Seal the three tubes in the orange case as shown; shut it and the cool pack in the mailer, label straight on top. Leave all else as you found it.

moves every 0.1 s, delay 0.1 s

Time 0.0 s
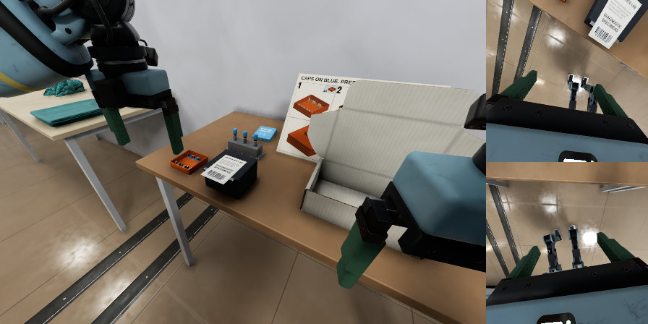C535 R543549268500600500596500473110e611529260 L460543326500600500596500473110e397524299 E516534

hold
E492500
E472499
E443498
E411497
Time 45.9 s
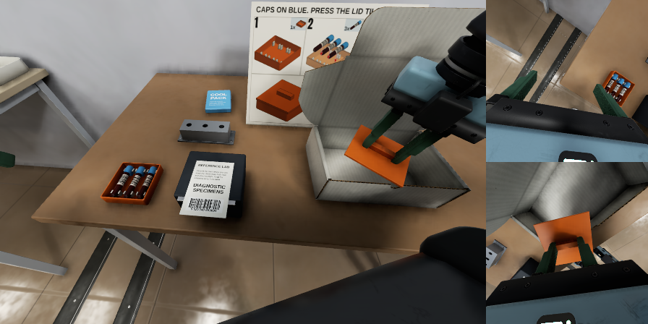C550 R563558305490599509578514439039e635533281 L397556294488591540596500527110e364527205 E485550

B488530529
B489527525
B491522521
B494516516
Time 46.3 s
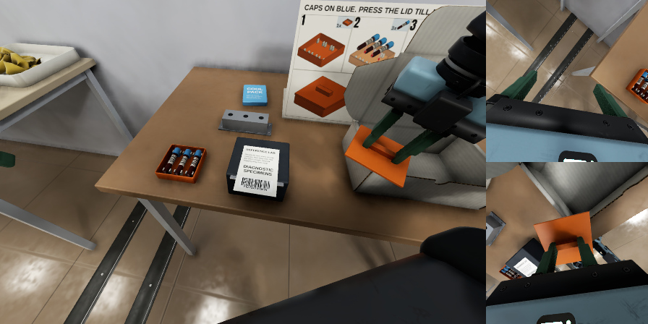C550 R563558305490599510578514439039e638533281 L397556294488591540596500527110e367528208 E485550

B496510510
R501501501500500500500
hold
R501500501
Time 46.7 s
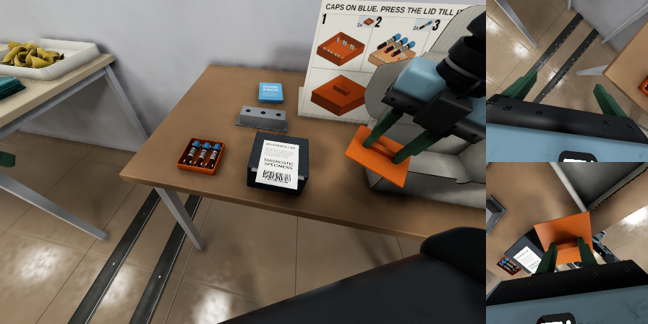C550 R563558305490599510578514439039e638533281 L397556294488591540596500527110e366528208 E485550

hold
hold
hold
hold
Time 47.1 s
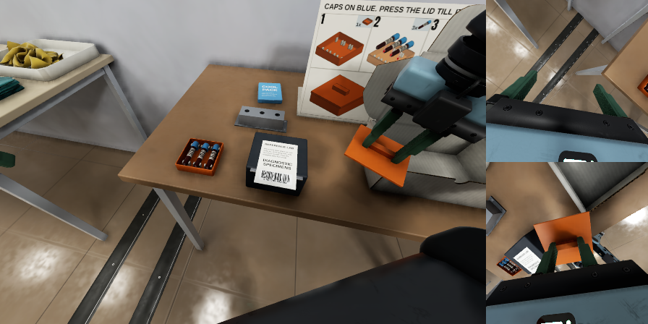C550 R563558305490599510578514439039e637533281 L397556294488591540596500527110e366527208 E485550

R498500501
R488500504500498499500
R475501509499496499500
R460502515498494498500
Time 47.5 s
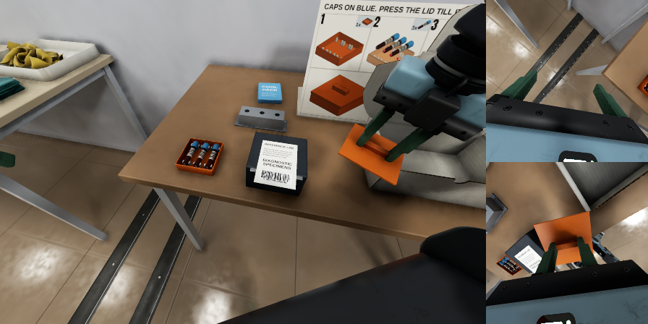C550 R555558308491599508581512442039e632532287 L397556294488591540596500527110e366527208 E485550

R448501519498493498500
R443501521499492498500e446492542
R443502520499491497500e445491536
R444501520499491498500e446485526
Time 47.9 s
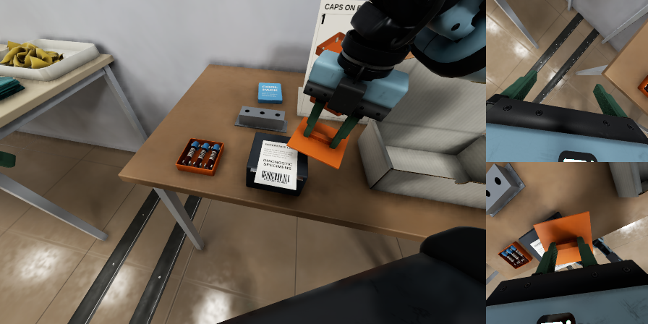C550 R534559316494600504587507452039e609529305 L397556294488591540596501527110e366528208 E485550

R443501520499492498500e445484521
R443500520499492498500e442487517
R444502520499491498500
R445506521499491498500
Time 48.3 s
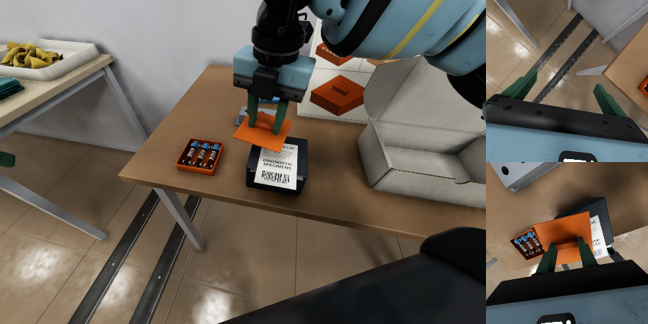C550 R509559324498600501593502463039e584523313 L397556294488591540596501527110e366527208 E485550

R447510521500492499500
R453516520500492499500
R461521520500492500500
R470523518500494500500
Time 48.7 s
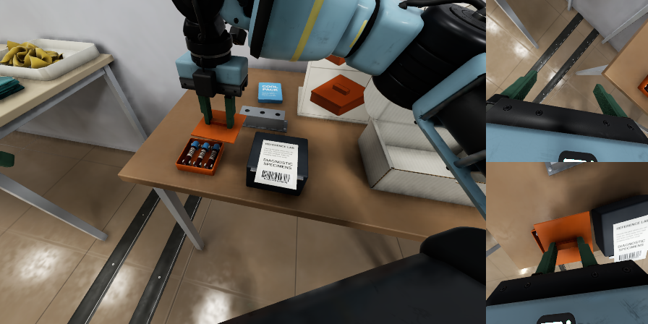C550 R486567334500600499597499476039e561526314 L397556294488591540596500527110e366527208 E485550

R478521515501495501500
R486515510501497501500
R492509506501498500500
R496504503
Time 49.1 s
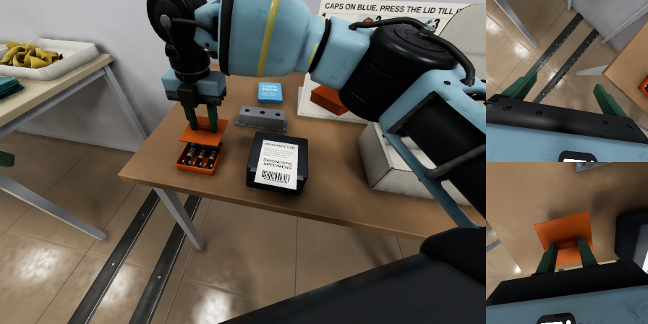C550 R480573337500600500598500480039e552529313 L397556294488591540596500527110e366527208 E485550

hold
hold
hold
hold
R497506491500501504500
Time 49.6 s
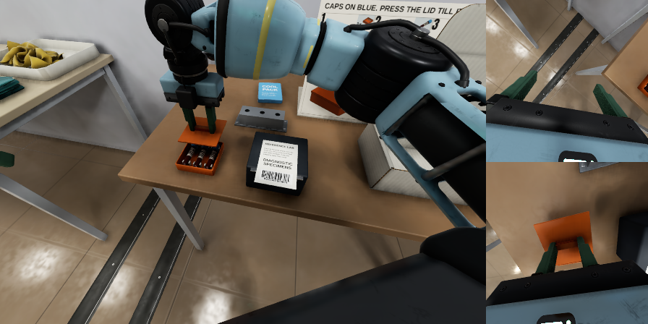C550 R480573337500600501598501480039e552529313 L397556294488591540596500527110e366527208 E485550

R493512482501501508500
R493513481501501507500
R495511485501501505500
R498510491500500503500
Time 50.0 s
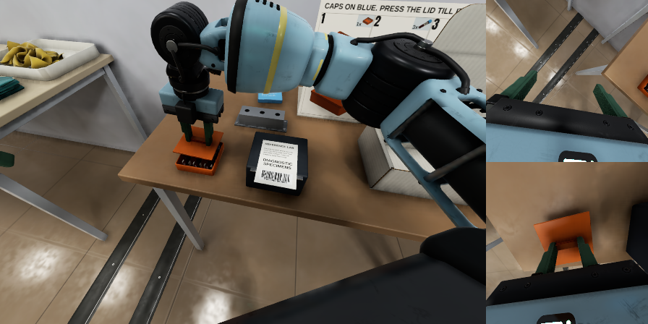C550 R477578330491600502597510479039e557534314 L397556294488591540596500527110e366527208 E485550

R503507496
R506504497
R507501497
R505500498
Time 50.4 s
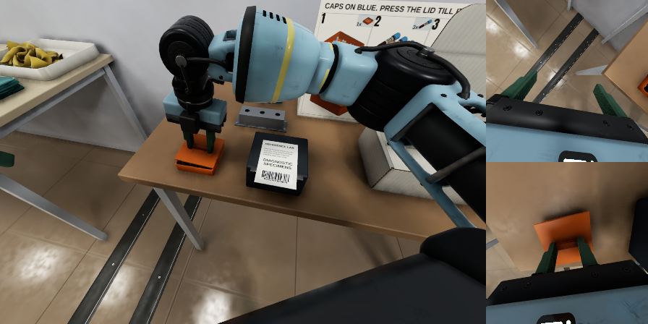C550 R480580329489599502597511479039e561535315 L397556294488591540596500527110e366527208 E485550

hold
hold
R499501499500500498500
R499501497499500496500
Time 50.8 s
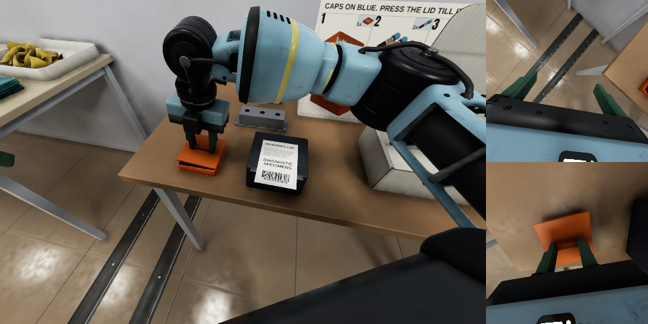C550 R480581328491600502597510479039e560535315 L397556294488591540596500527110e366527208 E485550

R499502497499500495500
R500503499499500495500
R500503500499500496500
R500504500499500496500
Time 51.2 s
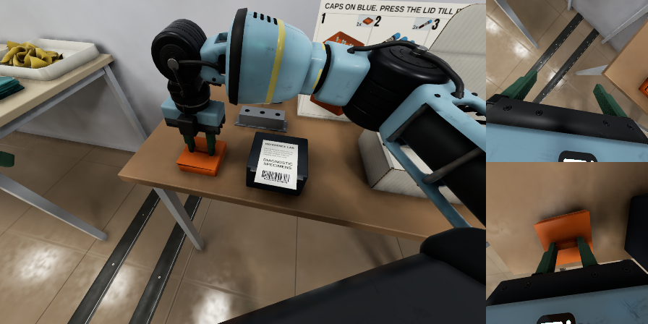C550 R480582328499600500598501479039e556534314 L397556294488591540596500527110e366527208 E485550

R500506500
R500508500
R500511500500500500500
R500513500
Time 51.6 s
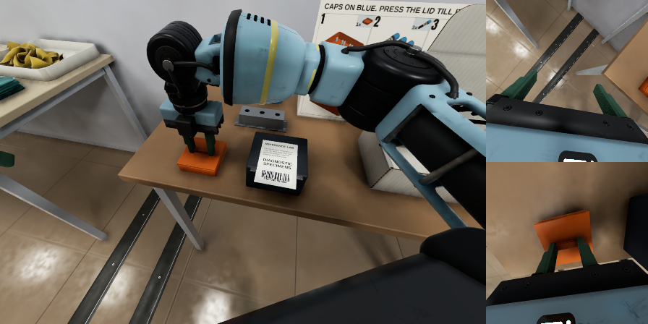C550 R479582328500600500598500479039e555534314 L397556294488591540596500527110e366527208 E485550

hold
hold
R500507500 L489503500497497498500
R500500501 L476505499494494497500
R500494501 L460506498491490495500
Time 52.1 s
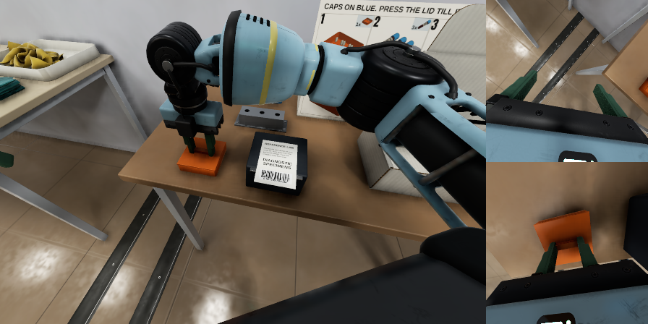C550 R479582328500600500598500479039e555534314 L392557293489593536595499531110e366528207 E485550

R500486500 L449507496488487494500
R500477499e499484498 L446508494486486493500e501498505
R501470498 L446509495486485493500
R505469494500496500500 L449507495487486494500
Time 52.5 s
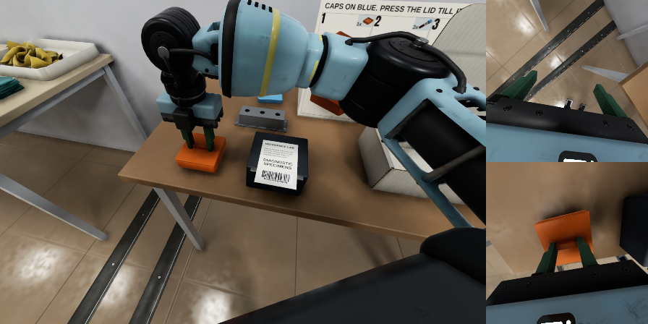C550 R480575327500600500598500479039e555529313 L372560291493598518587498548110e366528209 E485550

R510472488500491500500 L454507495488488494500
R519475476500485500500 L466505496491491496500
R526478466500479500500e527485500 L479504498494494498500
R529481464500477500500e529481498 L490501499
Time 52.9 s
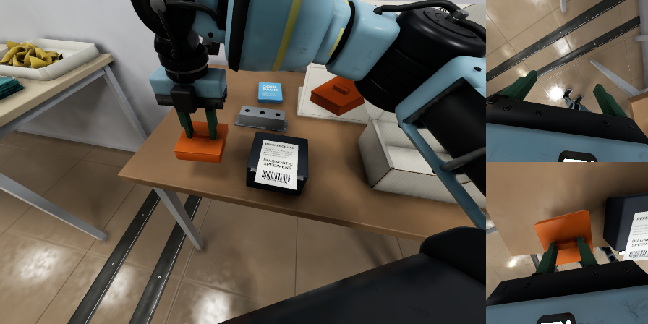C550 R487562318500600501600500501039e563523313 L354563290501600500578499563110e368528216 E485550

R527484466499479499500e525484497
R520490475499484499500
R512493485499490500500
R506496493
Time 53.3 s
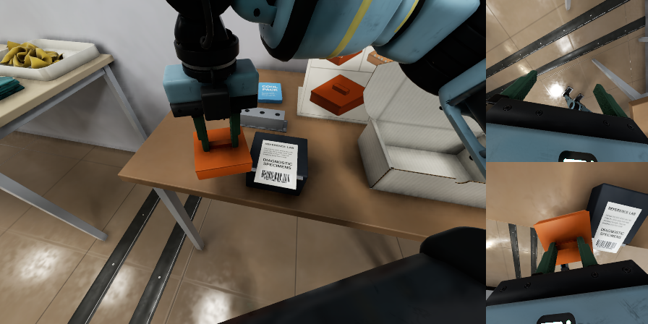C550 R496557306500600500597500526039e571518313 L353563289500600500578500563110e368528216 E485550

R502498498500499500500
hold
hold
hold
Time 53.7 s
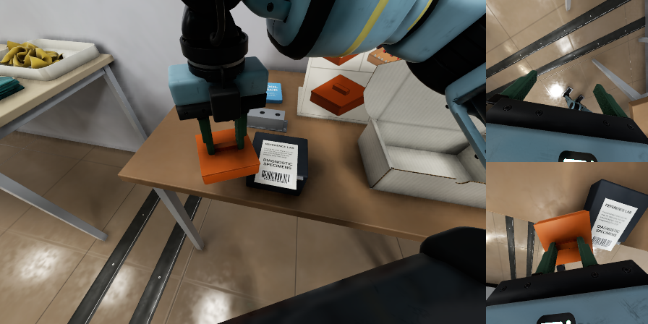C550 R497556306500600500596500527039e572518313 L353563289500600500578500563110e368528216 E485550

B501497494
B503492483
B505486471
B507481461
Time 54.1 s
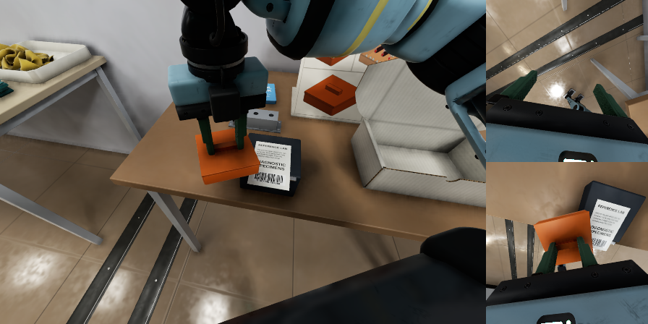C550 R497556306500600500596500527039e572518313 L353563290500600500578500563110e368528217 E485550

B509477451
B510473442
B510469435
B511466430
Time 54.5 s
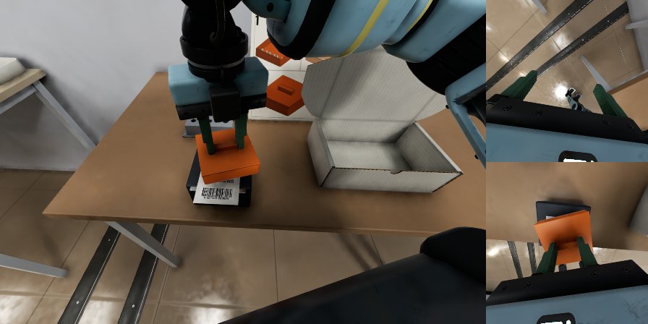C550 R497557306500600500596500527039e572518312 L353563290500600500578500563110e368527216 E485550

R501500500 B512464426
B512464424
L500500500 B512464425
B512465426
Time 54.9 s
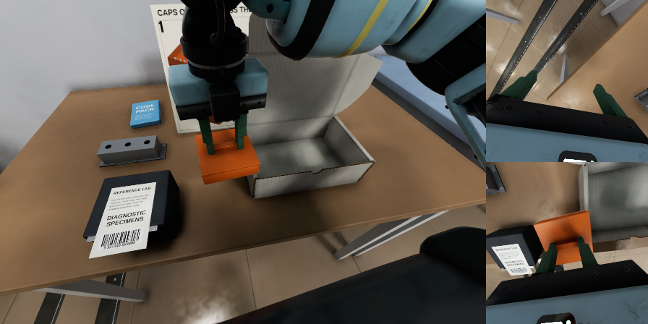C550 R497557306500600500596500527039e572518312 L353563289500600500578500563110e368527216 E485550

B511467430
B510469435
B509472442
B508477451
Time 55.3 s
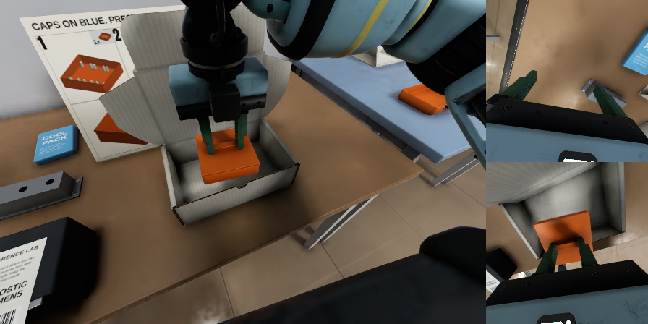C550 R497557306499600500596501527039e568518313 L353562289500600500578500563110e366527213 E485550

B507482461
R498499499500500499500 B505487471
R499499499 B503492482
hold
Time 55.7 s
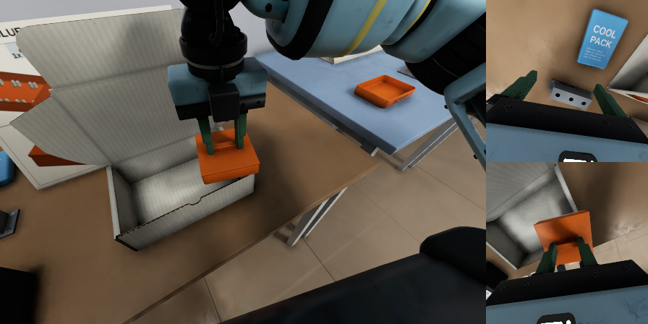C550 R497557306500600500596500527039e571518312 L353562289500600500578500563110e367527216 E485550

hold
hold
hold
hold
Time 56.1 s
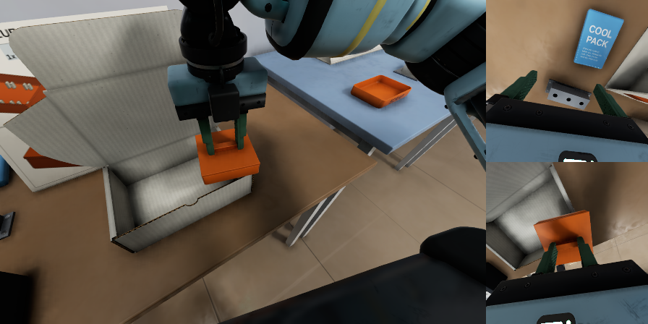C550 R497557306500600500596500527039e572518313 L353563289500600500578500563110e368528216 E485550

hold
E501500
E513493
E539477
E568459
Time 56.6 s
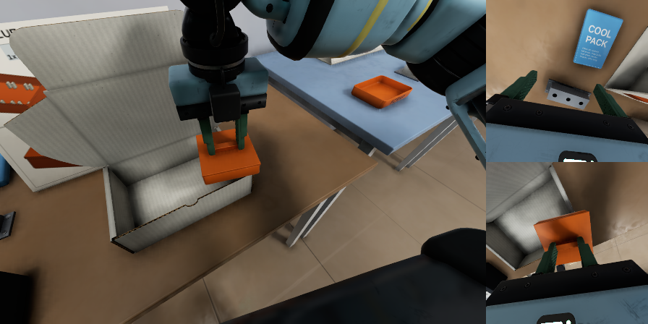C548 R501557306500600500598500521039e576519308 L357563297500600500581500559110e367528224 E488548

E586448
E583450
E558465
hold
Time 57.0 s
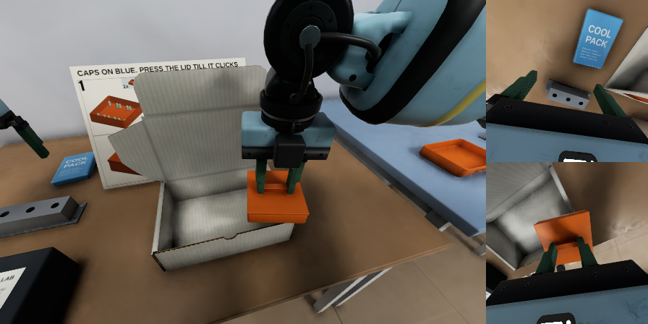C536 R526561301500600500599500487039e597523278 L387567341500600500596500528110e372532268 E508536

hold
hold
hold
hold
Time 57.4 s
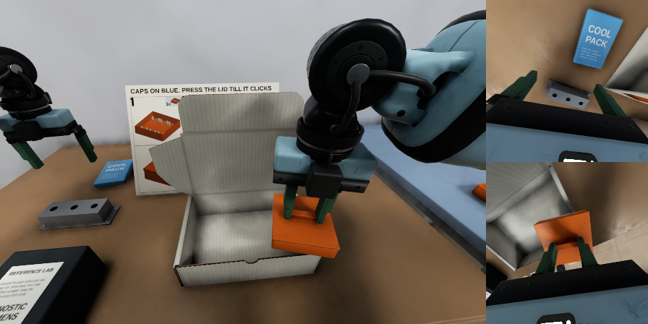C535 R529562300500600500599500483039e599523274 L392568346500600500597500524110e374533273 E510535

hold
L503508509
L508517519
L512526529
L515531536
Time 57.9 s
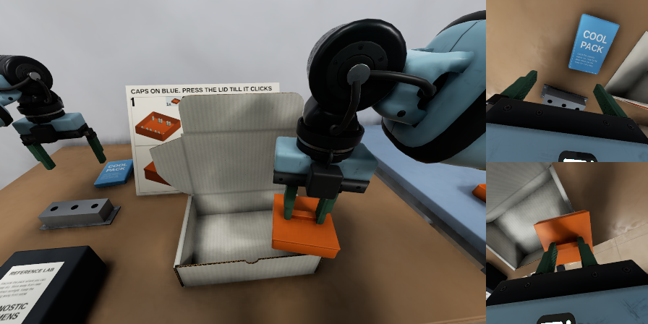C535 R529562300500600500599500483039e599523274 L396576355500600499597500524110e379534279 E510535

L515529534
L512524527
L507516517
L504510510
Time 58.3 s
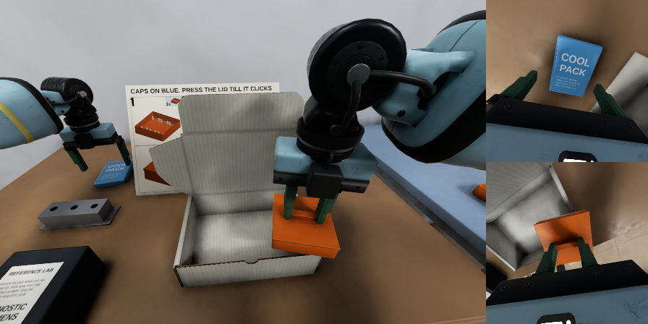C535 R529562300500600500599500483039e599523274 L400585365500600499597500524110e389537289 E510535

L502504505
hold
hold
hold
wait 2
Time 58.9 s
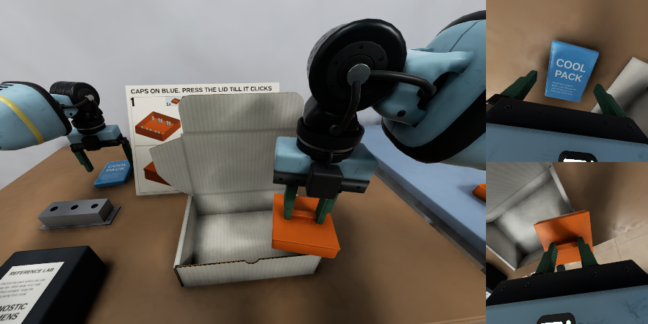C535 R529562300500600500599500483039e599523274 L400586366500600500597500524110e390537290 E510535

hold
L499499500
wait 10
L502507501500501500500
L504515502
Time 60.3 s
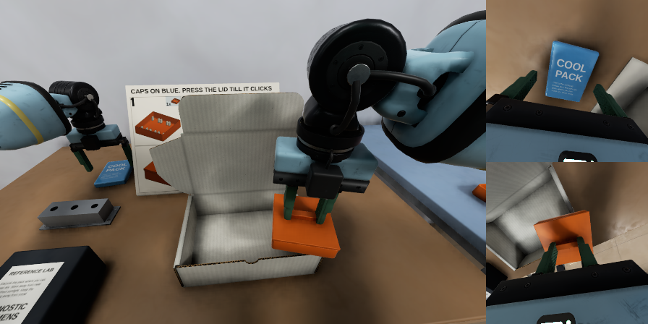C535 R529562300500600500599500483039e599523274 L400586367500600500597500524110e390538290 E510535

L503517501
L501513500
L499508500
hold
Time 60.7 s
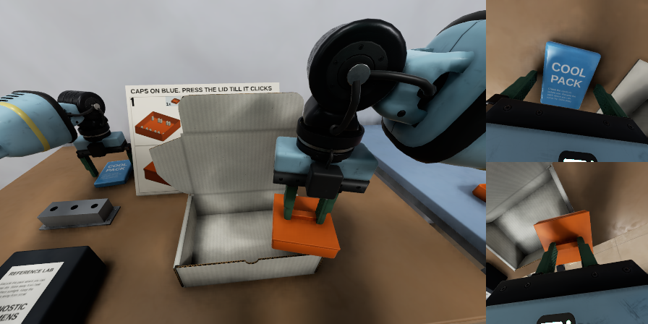C535 R529562300500600500599500483039e599523274 L401593367500600500597500523110e390540291 E510535

hold
L500499500500500500460
L500499500500500500460
L500500500500500500460
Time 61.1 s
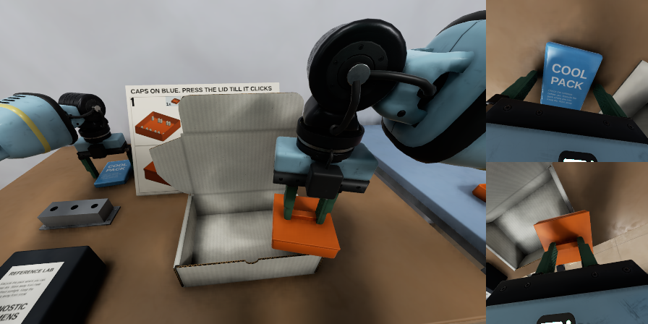C535 R529562300500600500599500483039e599523274 L401593367500600500597500523087e390540291 E510535

L500500500500500500460
L500500500500500500490
L500500500500500500490
L500500500500500500490
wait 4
L500491500
L500480499
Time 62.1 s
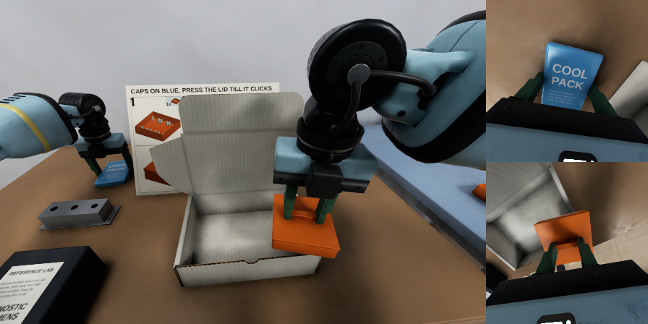C535 R529562300500600500599500483039e599523274 L401592367500600500597500523084e390540291 E510535

L500471497
L500469494
Re500500500 L498470484e487486488
L495474473e477487479
